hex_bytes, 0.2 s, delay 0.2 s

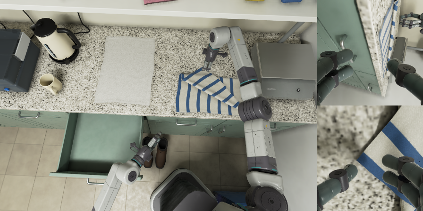R 285 905 539, -1 100 -6, -17 -6 -98, 30, tips 0 -24 145, 12 23 146, -12 23 146. L 1 912 116, 57 34 75, 21 -94 27, 42, tips 0 30 145, 12 -29 147, -12 -29 147. Camera 1854, 1 95 30, 100 -1 0

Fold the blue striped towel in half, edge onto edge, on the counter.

8077E888B800800800C29800800800800800800800800800800800800800800800A9D800800800800800800800800800
